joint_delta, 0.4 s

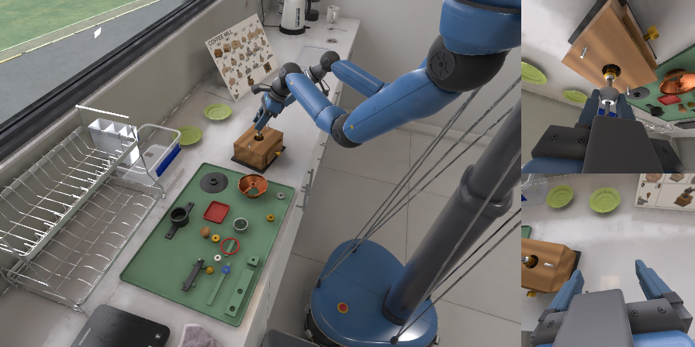R joints 6 8 95 19 -67 -29, 621 -206 1002, 61 24 -75, 36 -93 0, 94. L joints -30 29 71 -27 -88 -113, 620 23 1004, 37 30 -88, -63 77 0, 33. Torso joints 822. Base. Camera 91 845 1737, 37 -59 -71, -84 -54 1

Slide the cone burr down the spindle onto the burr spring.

L500500493500507503467 B500500500
